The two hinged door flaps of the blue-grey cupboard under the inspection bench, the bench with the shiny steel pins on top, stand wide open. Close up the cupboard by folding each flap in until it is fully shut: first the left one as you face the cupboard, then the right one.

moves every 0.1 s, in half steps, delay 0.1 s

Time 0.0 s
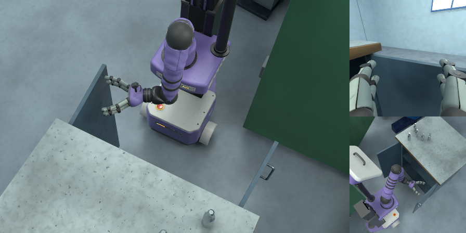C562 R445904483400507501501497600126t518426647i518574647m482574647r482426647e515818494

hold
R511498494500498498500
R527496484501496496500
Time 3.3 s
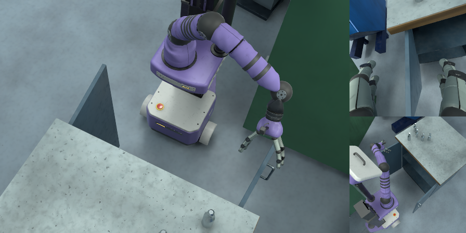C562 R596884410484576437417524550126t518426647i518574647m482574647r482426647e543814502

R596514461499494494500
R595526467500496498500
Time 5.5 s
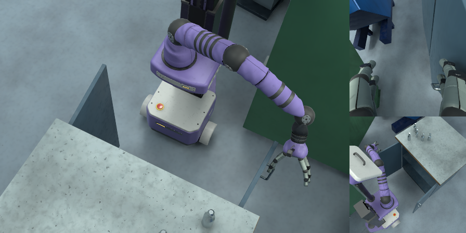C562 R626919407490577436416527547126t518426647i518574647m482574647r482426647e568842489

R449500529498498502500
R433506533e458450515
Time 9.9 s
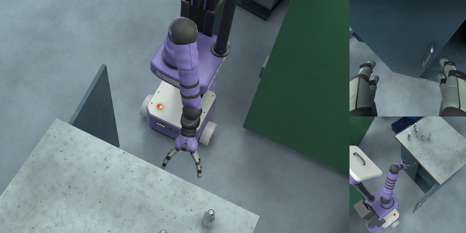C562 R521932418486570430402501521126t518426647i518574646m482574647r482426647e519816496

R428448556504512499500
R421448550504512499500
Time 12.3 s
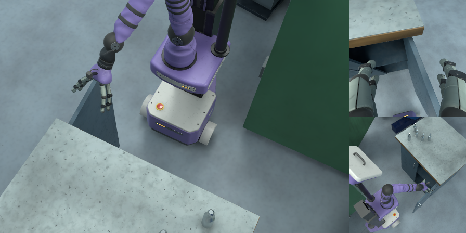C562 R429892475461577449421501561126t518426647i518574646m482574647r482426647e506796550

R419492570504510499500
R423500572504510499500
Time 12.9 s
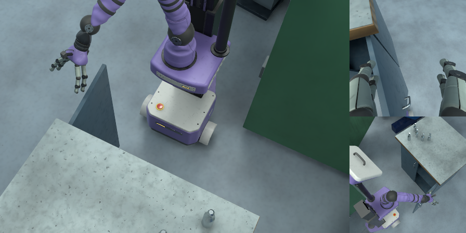C562 R404895499458578454427501568126t518426647i518574646m482574647r482426647e493799558

R480576558
R495578544
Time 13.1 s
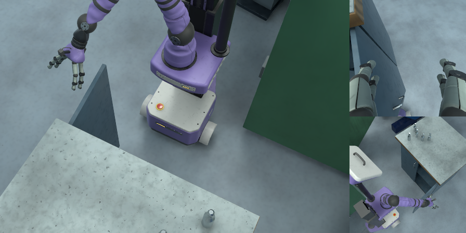C562 R400903506458578454427501568126t518426647i518574646m482574647r482426647e486802564

R507572533
R509558523
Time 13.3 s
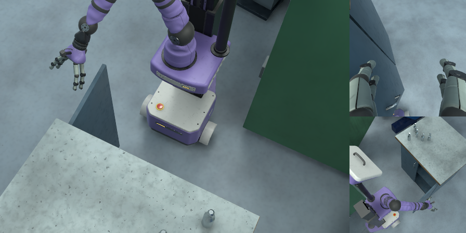C562 R401914511458578454427501568126t518426647i518574646m482574647r482426647e477808574

R509542514
R508528509
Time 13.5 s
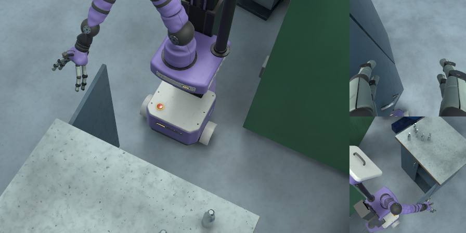C562 R402918513458578454427501568126t518426647i518574646m482574647r482426647e476810576

hold
R502502502
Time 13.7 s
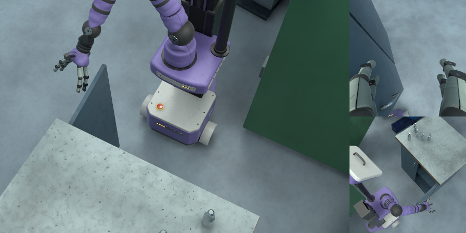C562 R402921514458578454427501568126t518426647i518574646m482574647r482426647e473812579

hold
hold
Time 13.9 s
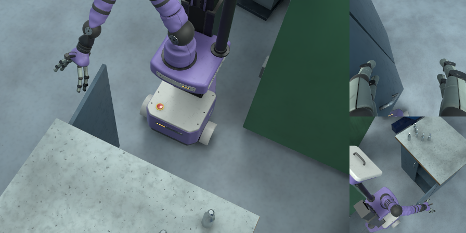C562 R402921514458578454427500568126t518426647i518574646m482574647r482426647e473812579

R514500497
R527500494
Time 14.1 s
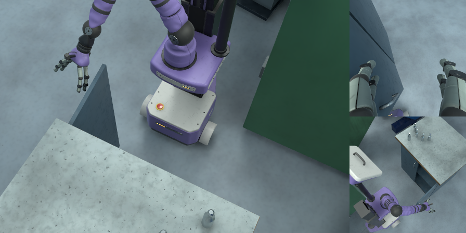C562 R403921513458578454427500568126t518426647i518574646m482574647r482426647e473812579

R533498493
R534500489
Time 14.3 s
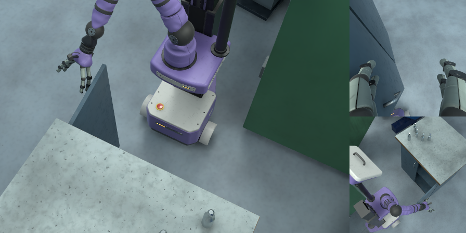C562 R407921512458578454427500568126t518426647i518574646m482574647r482426647e475811580

R536502476500498500500
R536504458500496500500
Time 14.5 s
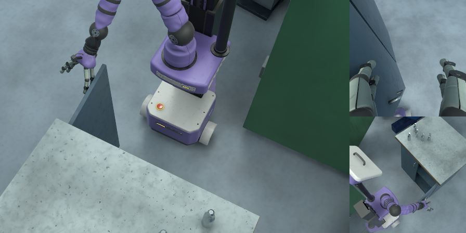C562 R411921510458578454427500568126t518426647i518574646m482574647r482429648e476810579

R540510440500494500500
R542514428500492502500r500496498
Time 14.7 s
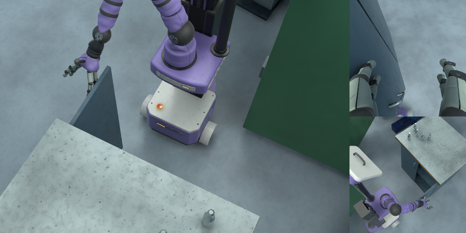C562 R414921506458578454426500567126t518426647i518574646m482574647r482429648e476810578

R542520418498492500500r500495498
R542528411498492500500r500494498
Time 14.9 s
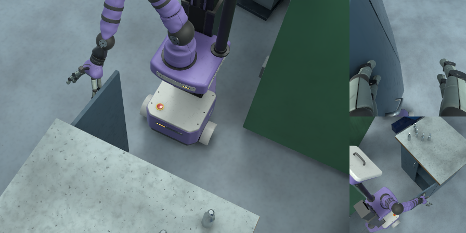C562 R419923497459578452424500565126t518427647i518574646m482574647r482430648e473811574

R546536410498494502500
R548540410497496503500t500496499r500495498
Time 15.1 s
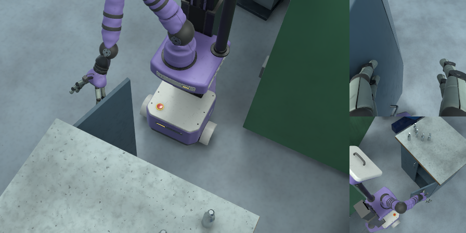C562 R424928485460577450422500562126t518430648i518574646m482574647r482426647e464815567

R549544412497496503500t500495498e427558446
R550548416497498503500t500494498r500501500e427564436
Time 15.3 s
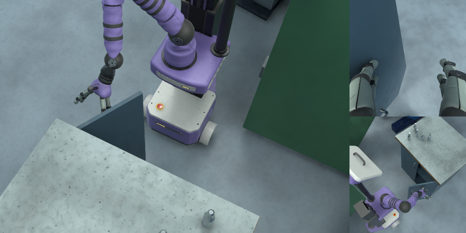C562 R430933476460576449421500561126t518430648i518574646m482574647r482423646e456821561

R550546416497502503500t500493497r500503501e438564419
R549542414495504505500t500493497
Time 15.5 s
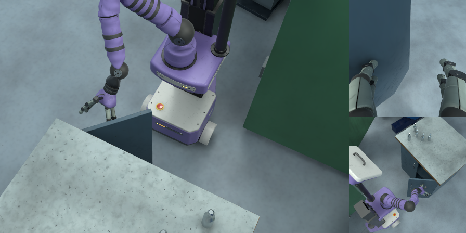C562 R434937469459575448421500562126t518429648i518574646m482574647r482424646e453824557

R551538412495506505500t500493497
R551534412495510505500
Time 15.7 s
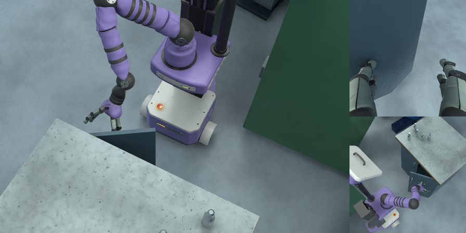C562 R440942457457573447423500564126t518426646i518574646m482574647r482426646e445835541

R547526414497510503500e494552395
R543518423497510503500e503544407
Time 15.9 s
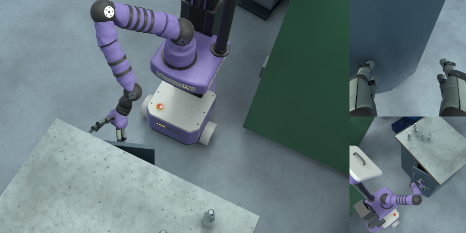C562 R446945447454572448425500567126t518423645i518574646m482574647r482426647e444840530

R535510435497510505500e510534420
R529506445497510503500t500501501e514528434
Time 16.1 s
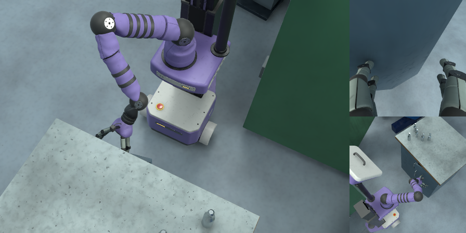C562 R450946440450570449428500569126t518423645i518574646m482574647r482426647e445844521

R521504457498508502500t501503501e514520450
R517502466498506502500t501503501
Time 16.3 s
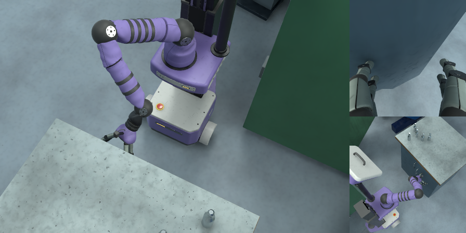C562 R452947435448570450430500572126t518424646i518574646m482574647r482426647e447847515

R513500473
R508500480498504500500t500501501
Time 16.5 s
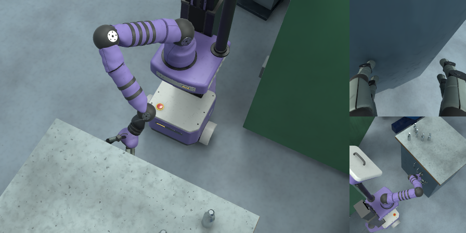C562 R454947432447569450431500573126t519426646i518574646m482574647r482426647e448848511

R505500487
R504500491
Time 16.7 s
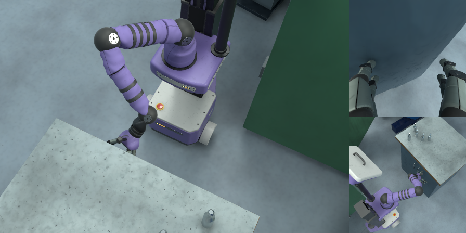C562 R454947431447569451432500574126t519427647i518574646m482574647r482426647e449848510

R501500494t500499500
R501500494
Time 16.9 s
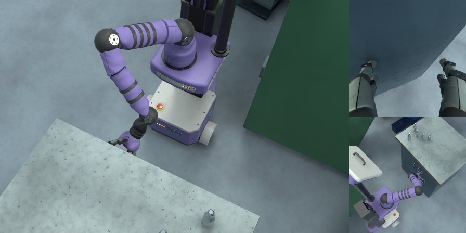C562 R454947430446569451432500574126t518427647i518574646m482574647r482426647e449849509

R501500494500502500500t500498499
R501500496
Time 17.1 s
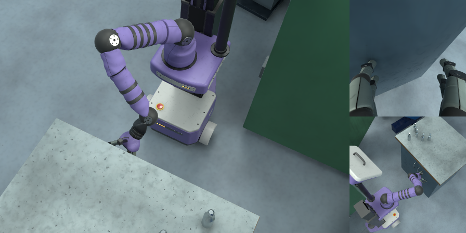C562 R454947429446569451433500574126t518427647i518574646m482574647r482426647e450849509

R501500496
R501498496t500499499
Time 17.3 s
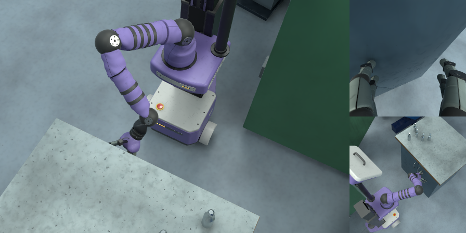C562 R455947429446569451433500574126t518426647i518574646m482574647r482426647e450849508

R499498496
R499500494
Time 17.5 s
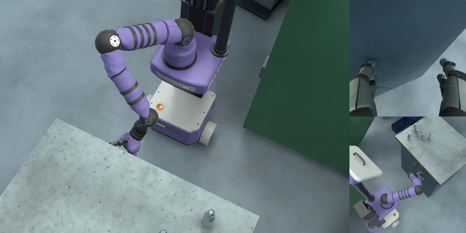C562 R455947428446569451433500574126t518427647i518574646m482574647r482426647e450849508

Rt501498499
hold
R497500497500502502500t501497499
Rt502496499
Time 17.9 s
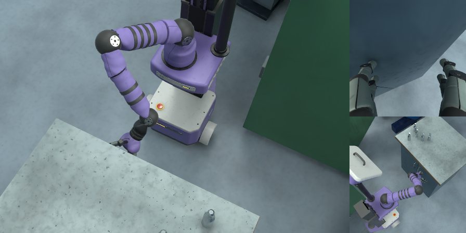C562 R455947428447569451432501574126t518428647i518574646m482574647r482426647e450849508

hold
R500500500
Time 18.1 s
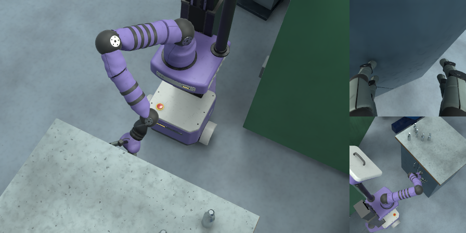C562 R455947428446568451432500574126t518427647i518574646m482574647r482426647e450849508

R507498513502502498500t502496499e497498507
R514496530503500495500e495490515
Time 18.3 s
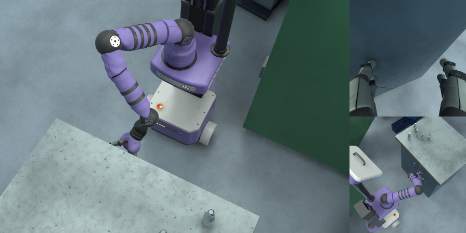C562 R455947429446569451433500574126t519424646i518574646m482574647r482426647e450849508

R523492550505498495500t500501500e499478523
R529488561507496494500t499502501e500468531
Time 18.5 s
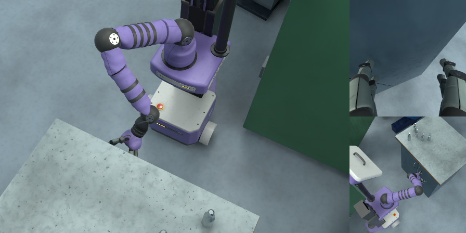C562 R458946434448571452432500573126t520424646i518574646m482574647r482426647e449846511

R533480567507496494500e502462538
R533474567507496492500e507456541
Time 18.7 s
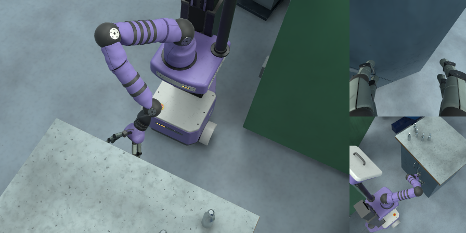C562 R461945440450572452431500572126t519425646i518574646m482574647r482426647e449844513

R529472561507496492500e511454543
R526472554507498494500e514454538
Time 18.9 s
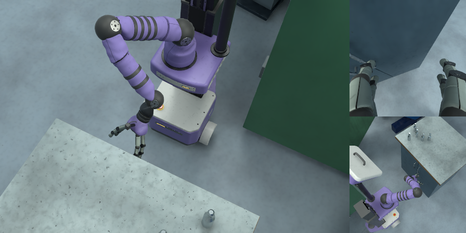C562 R464942448453575453430500571126t519425647i518574646m482574647r482426647e450839518

R521476541505498495500e515462532
R512480526503498497500e511472524
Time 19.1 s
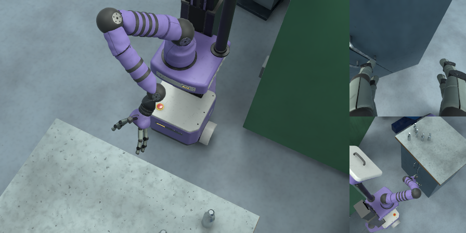C562 R467939453455577454429500571126t519425647i518574646m482574647r482426647e452834522

R505490513
R503498503
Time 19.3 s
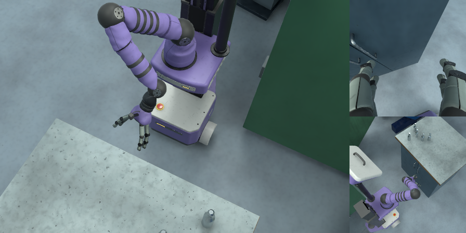C562 R468937455456577455429500570126t519425647i518574646m482574647r482426647e453831525

hold
hold
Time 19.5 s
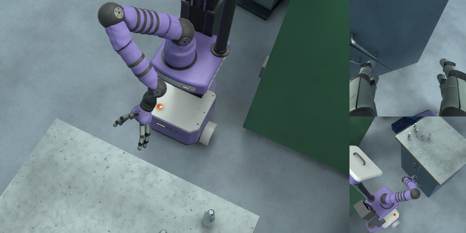C562 R468937456456578455429500570126t519425647i518574646m482574647r482426647e453831525

hold
hold
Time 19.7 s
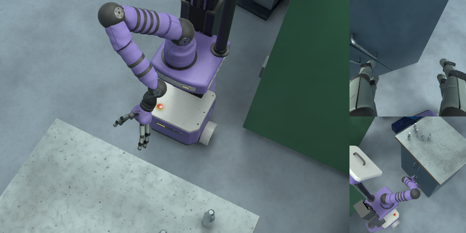C562 R468937456456578455429500570126t519425647i518574646m482574647r482426647e453831525

hold
hold
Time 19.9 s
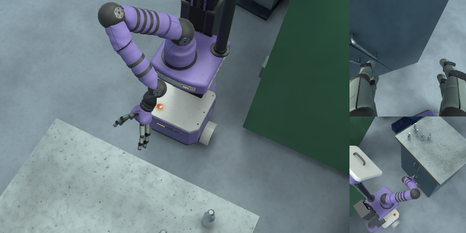C562 R468937456456578455429500570126t519425647i518574646m482574647r482426647e453831525

hold
hold
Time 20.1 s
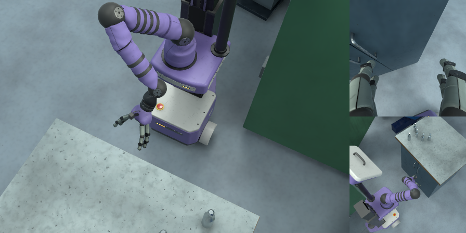C562 R468937456456578455429500570126t519425647i518574646m482574647r482426647e453831525

hold
hold
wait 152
done
